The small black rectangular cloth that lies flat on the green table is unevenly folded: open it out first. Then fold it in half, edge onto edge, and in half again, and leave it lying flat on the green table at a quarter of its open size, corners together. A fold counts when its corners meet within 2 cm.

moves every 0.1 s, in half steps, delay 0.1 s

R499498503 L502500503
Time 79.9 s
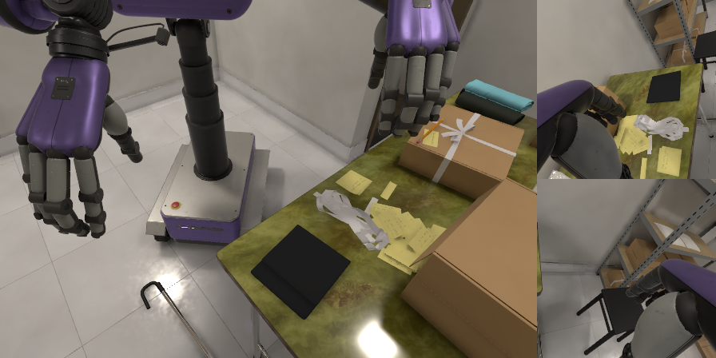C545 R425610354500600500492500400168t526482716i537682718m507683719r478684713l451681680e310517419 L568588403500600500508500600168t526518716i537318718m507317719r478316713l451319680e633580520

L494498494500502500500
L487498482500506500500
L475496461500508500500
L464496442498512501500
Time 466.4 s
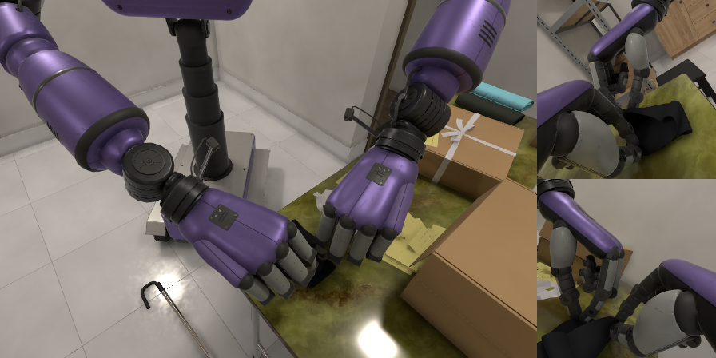C545 R517636322551586492568454443000t538573716i538600719m510576630r483570616l462568605e370544418 L538641337485597481559524577000t533427716i538404718m511424630r483430615l462432604e623506460

Li498511496
hold
hold
Li499511496
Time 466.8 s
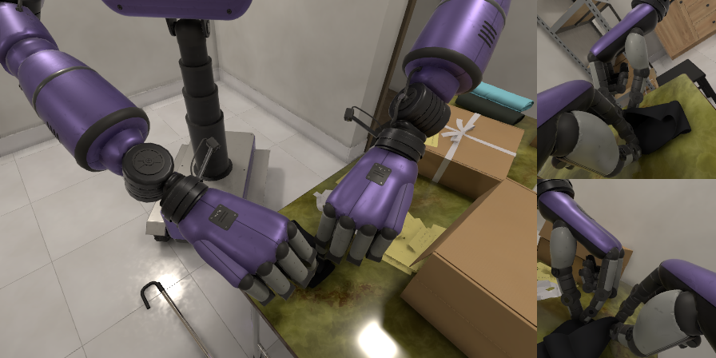C545 R517636322551586492568454443000t538573716i538600719m510576630r483570616l462568605e370543418 L538641337485597481559524577000t533424715i537404718m511424630r483430615l462432604e623507460

hold
Lt504495499i499495500
Lt504499500
Lt504501500i499495500
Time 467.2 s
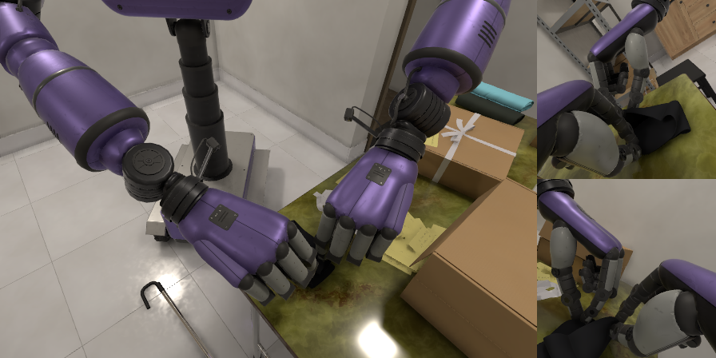C545 R517636322551586492568454443000t538573716i538600719m510576630r483570616l462568605e370544418 L538641337485597481559524577000t534423715i537401719m511424630r483430615l462432604e623507460

Lt503503501i500495500
Li500495500
Li500495500
Li500495500
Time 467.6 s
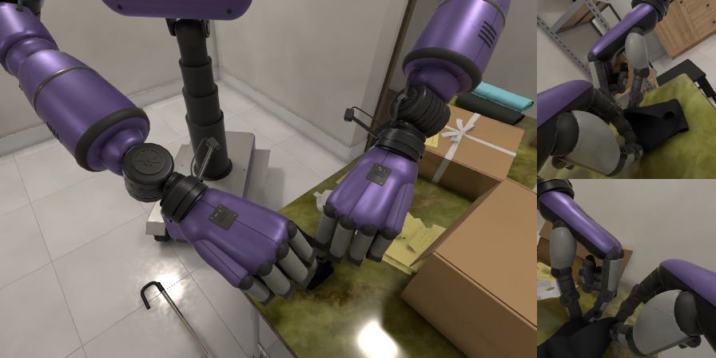C545 R517636322551586492568454443000t538573716i538600719m510576630r483570616l462568605e370544418 L538641337485597481559524577000t537425716i536395718m511424630r483430615l462432604e623507460

Li500494500
Li500493501
Li501492501
Li501492501
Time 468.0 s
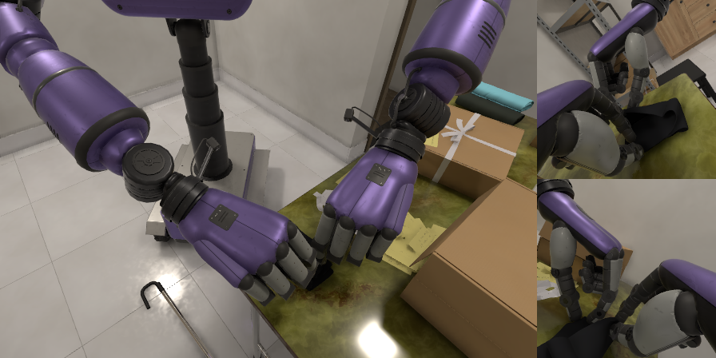C545 R517636322551586492568454443000t538573716i538600719m510576630r483570616l462568605e370543418 L538641337485597481559524577000t537426716i536388719m511424630r483430615l462432604e623507460

hold
hold
hold
R495500503 L500494504
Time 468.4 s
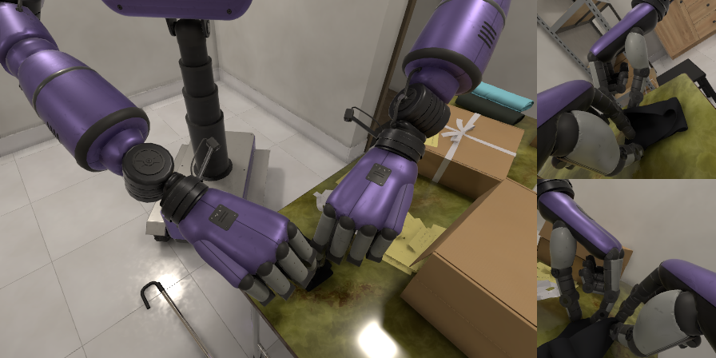C545 R517636322551586492568454443000t538573716i538600719m510576630r483570616l462568605e370543418 L538641337485597481559524577000t537426716i537381719m511424630r483430615l462432604e623507460

R493500500502500499500 L499492505501500497500
R489500497503500498500 L499490505502500496500
R489500497 L498490504
R490500499503500498500 L497494506503500498500
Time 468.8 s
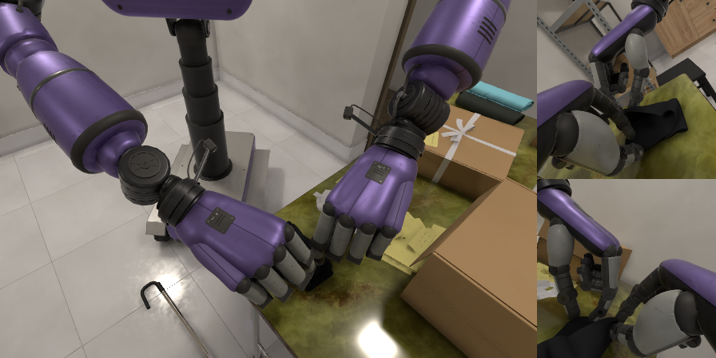C545 R515636321552585494568455442000t538573716i538600719m510576630r483570616l462568605e370544418 L538640337486597481559523578000t537426716i537381719m511424630r483430615l462432604e622504459

R493500500 L497496506505500497500
R492500498502502499500 L496498505504500495500
R490500499 L497502502504500495500
R492502502 L497504502504500495500
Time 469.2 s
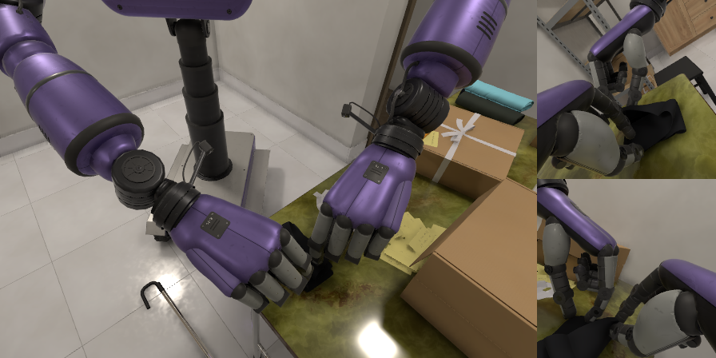C545 R514636320553585495567455441000t538573716i538600719m510576630r483570616l462568605e371544418 L537641338488598484559520578000t537426716i537381719m511424630r483430615l462432604e619500457

R497502502502500499500 L497504502504500495500
R497502502 L497504502
L499506503502502496500
hold
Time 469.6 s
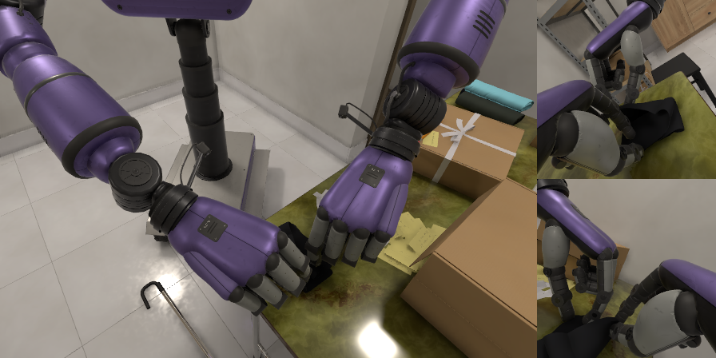C545 R514637319553585496567455441000t538573716i538600719m510576630r483570616l462568605e371545418 L536642338490599486559517579000t537425716i537381719m511424630r483430615l462432604e615497453

R498500504 L499504503502500499500t497501499
Lt495502499
hold
Lt500501500
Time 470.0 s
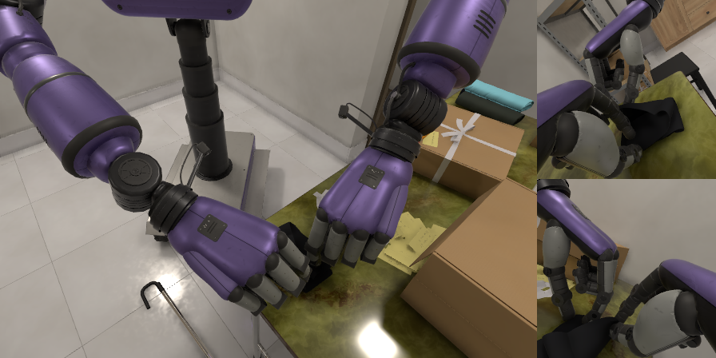C545 R514637319553585496567455441000t538573716i538600719m510576630r483570616l462568605e371545418 L536642338490599487559516579000t534426715i537382719m511424630r483430615l462432604e615496452

Lt503500501i500505501
Lt504499501i502505501
Lt502499501i502506500
Lt501499500i501509498
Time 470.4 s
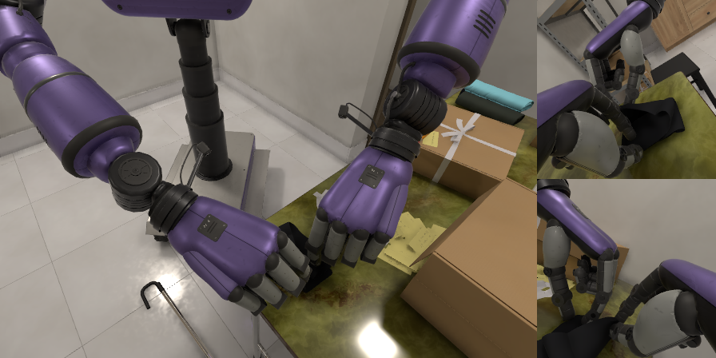C545 R514637319553585496567455441000t538573716i538600719m510576630r483570616l462568605e371545418 L536642337490599487559517579000t536426716i538385720m511424630r483430615l462432604e615497453

Lt501500500i500509498
hold
Li499507499
Li499507499
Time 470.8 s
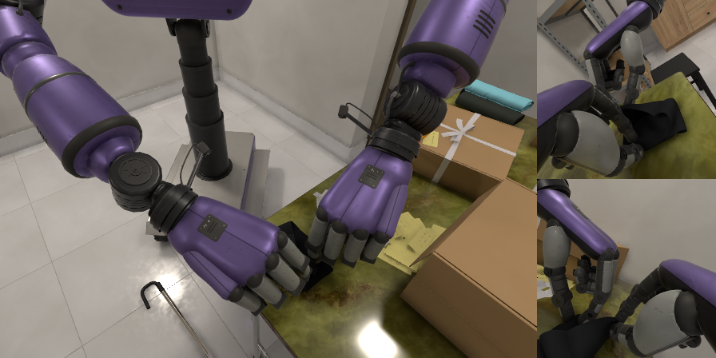C545 R514637319553585496567455441000t538573716i538600719m510576630r483570616l462568605e371545418 L536642337490599487559517579000t537426716i538391719m511424630r483430615l462432604e615497453

Li499507499
Li499508498
Li499509498
hold
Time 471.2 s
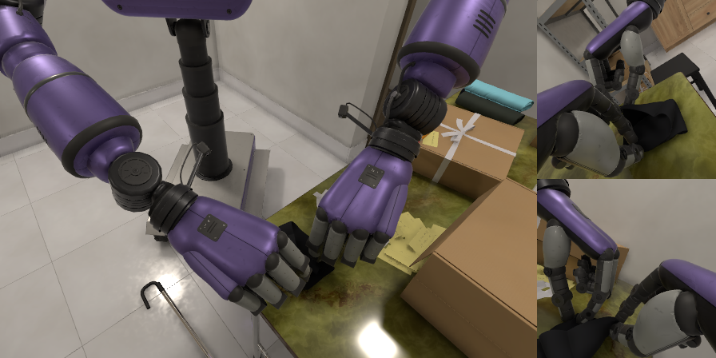C545 R514637319553585496567455441000t538573716i538600719m510576630r483570616l462568605e371545418 L536642338490599487559517579000t537427717i537396718m511424630r483430615l462432604e615497453

Li500508498
Li500509497
L503502505i500509497
L504498507i499509497
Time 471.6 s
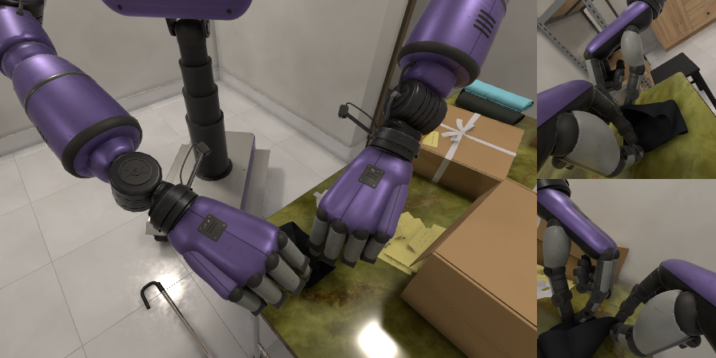C545 R514637319553585496567455441000t538573716i538600719m510576630r483570616l462568605e371545418 L536642337490599487559516579000t537428717i538399718m511424630r483430615l462432604e615496453

L503492505
L502486503i499509497
L501482502497500499500
L500482500497500502500i499509498
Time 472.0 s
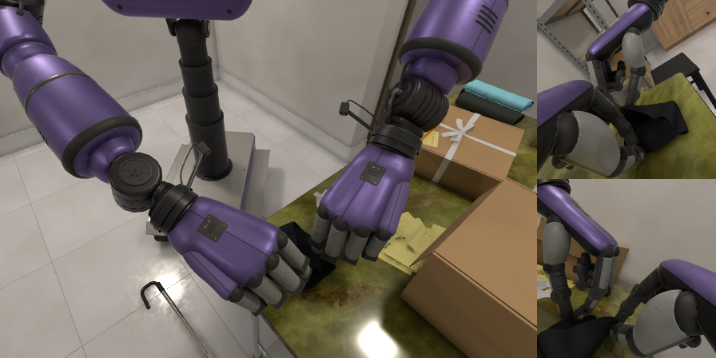C545 R514637319553585496567455441000t538573716i538600719m510576630r483570616l462568605e371545418 L536640338490599487559516579000t537430717i537403717m511424630r483430615l462432604e615495453

L503482501497500502500i499509497
L502482499497500502500i499509497
L500484500497500502500i499510496
L499488503498500504500
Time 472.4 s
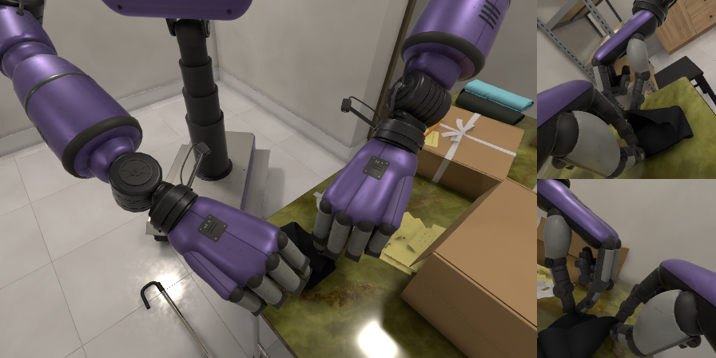C545 R514637319553585496567455441000t538573716i538600719m510576630r483570616l462568605e371545418 L536636337489598484559520578000t537432718i537405717m511424630r483430615l462432604e617495456

hold
L501498502i500510496
hold
hold
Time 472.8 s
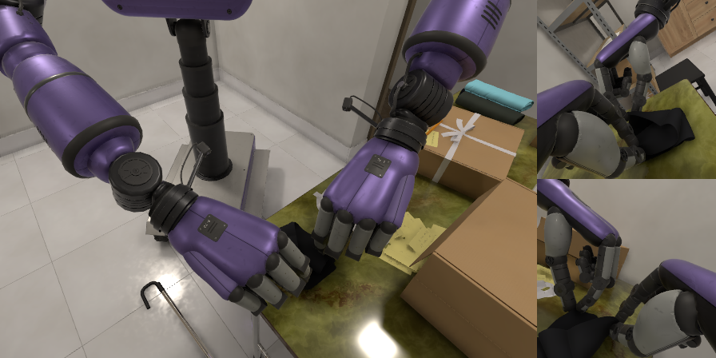C545 R514637319553585496567455441000t538573716i538600719m510576630r483570616l462568605e371545418 L536636337487598483559521578000t537432718i537406716m511424630r483430615l462432604e618497458

Li499510496
hold
hold
R495500503502500499500 L500494500i499510496
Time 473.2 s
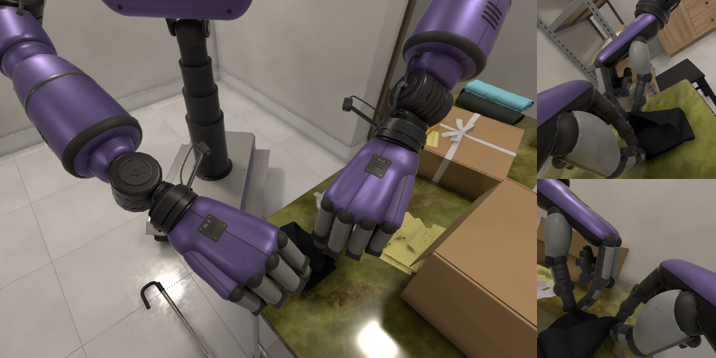C545 R514637319553585496567455441000t538573716i538600719m510576630r483570616l462568605e371545418 L536636337487598483559521578000t538433718i537407716m511424630r483430615l462432604e619497458

R493502504503502498500 L499492498498502501500
R493502504504504495500 L497490495497504502500
R494502501506504494500 L497490495495504503500
R494502501507504496500 L498490492495504503500
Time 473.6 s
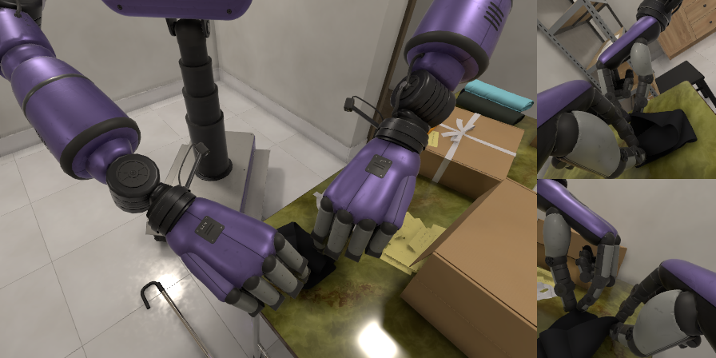C545 R513637319555584497565455439000t538573716i538601719m510576630r483570616l462568605e370546418 L536635335486597482560522577000t538433718i537408716m511424630r483430615l462432604e620499458

R492502502507504496500 L498492489495504503500
R493502504504504495500 L496494489494504506500
R492504502504504495500 L496496489494504506500
R493506504506504494500 L499498487494504506500
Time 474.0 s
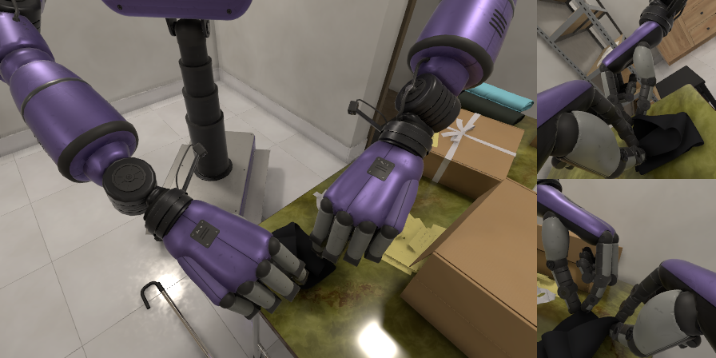C545 R512637318558582499562456435000t538573716i538601719m510576630r483570616l462568605e368547418 L535634333484597480562526574000t538434718i537408716m511424630r483430615l462432604e622506460

R495504503506504494500 L497496488494504506500
R495504503504504495500 L498500492494502506500e497548483
R496500505504502495500 L498498492493502504500e492532479
Le490522478
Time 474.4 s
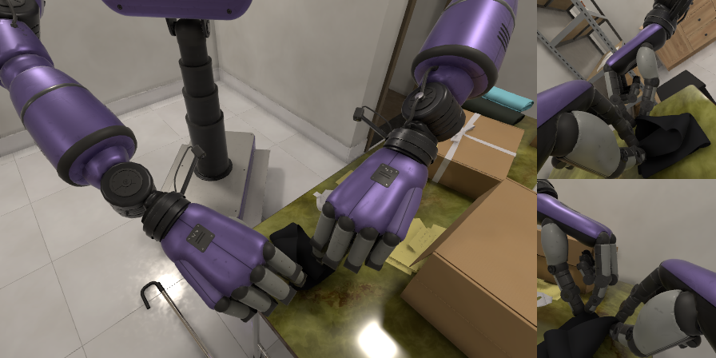C545 R512637318561580500558456432000t538573716i538601719m510576630r483570616l462568605e367550418 L534634329480596478564529571000t538434718i537408716m511424630r483430615l462432604e624514461

R497502506
L500500504
hold
hold
